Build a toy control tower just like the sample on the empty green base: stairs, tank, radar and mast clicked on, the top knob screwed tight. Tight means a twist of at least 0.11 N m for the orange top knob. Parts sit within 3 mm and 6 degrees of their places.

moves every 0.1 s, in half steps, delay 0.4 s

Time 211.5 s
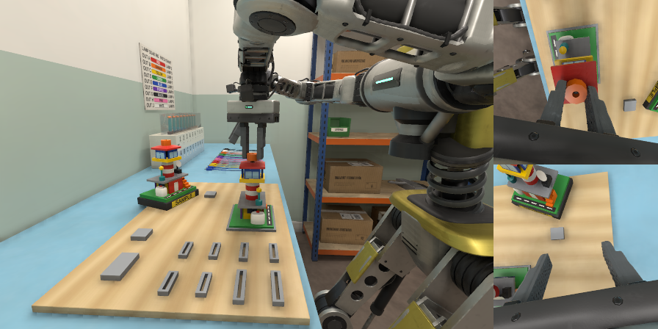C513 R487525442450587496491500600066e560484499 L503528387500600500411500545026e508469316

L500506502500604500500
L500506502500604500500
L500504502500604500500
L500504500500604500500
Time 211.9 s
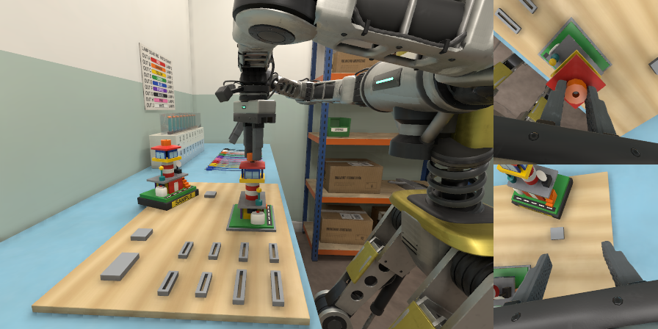C513 R487525442450587496491500600066e560484499 L503528387500600500459500591026e507471315

L500504502500604500500
L498504502500604500500
L498504502500604500500
L498504502500604500500
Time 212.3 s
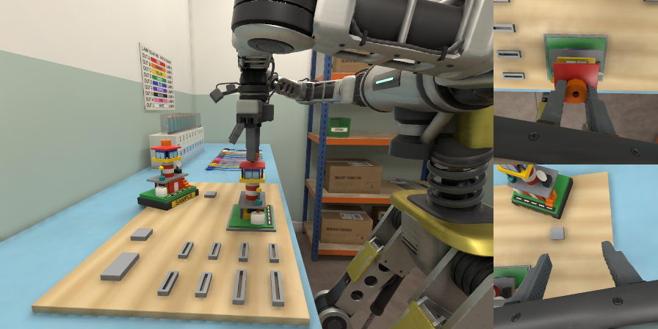C513 R487525442450587496491500600066e560484499 L503528387500600500536500593026e507474315

L500506502500604500500
L500506502500604500500
L500506502500604500500
L500506502500604500500
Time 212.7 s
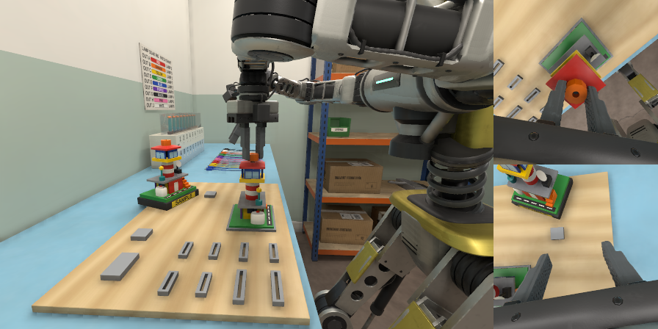C513 R487525442450587496491500600066e560484499 L503528387500600500591500541026e507476315

L500506502500604500500
L500506502500604500500
L500506502500604500500
L500506502500604500500
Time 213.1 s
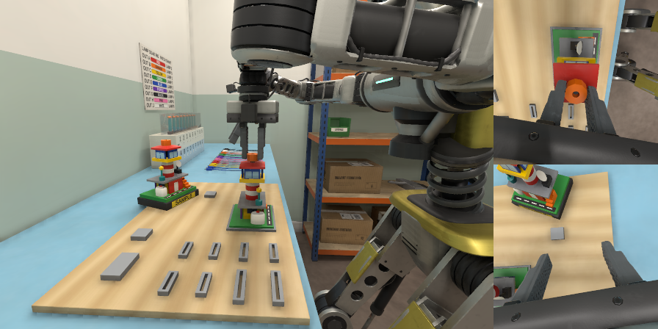C513 R487525442450587496491500600066e560484499 L503528387500600500594500465026e507478315

L500506502500604500500
L500506502500604500500
L500506502500604500500
L500506502500604500500
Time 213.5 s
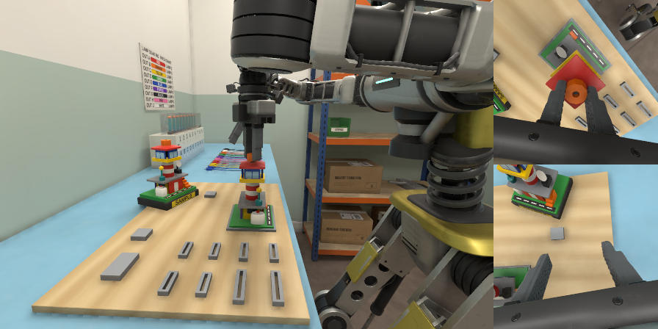C513 R487525442450587496491500600066e560484499 L503528387500600500541500409026e506479316

L502506502500604500500
L502506502500602500500
L502506502500590500500
L500506502500570500500
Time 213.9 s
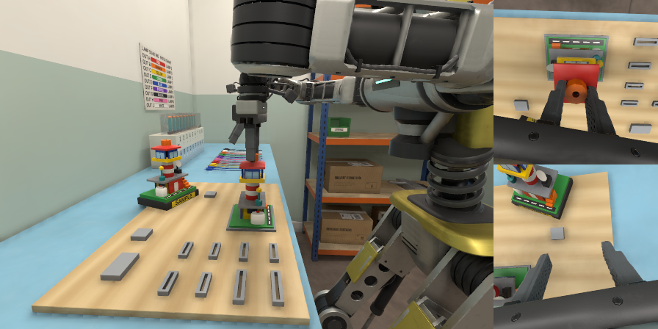C513 R487525442450587496491500600066e560484499 L503528387500600500465500406026e506481316

L500506500500540500500
L500506500500514500514
L500506500500504500511
hold
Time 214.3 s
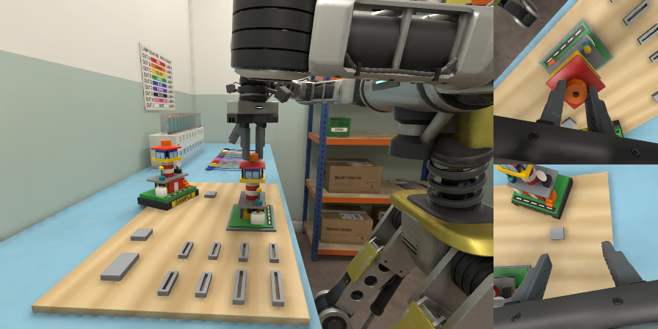C513 R487525442450587496491500600066e560484499 L503528387500600500411500454026e506482316

hold
L500500500500496500500
L500500500500472500500e500492502
L500500500500442500500
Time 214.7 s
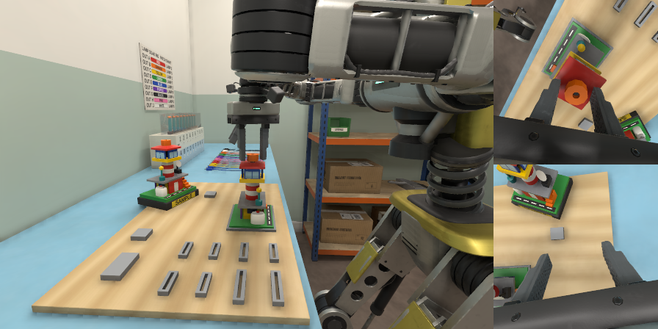C513 R487525442450587496491500600066e560484499 L503529387500600500404500471040e506482316

L500500500500418500500
L500500500500404500500
L498498500500398500500
L498498500500398500500
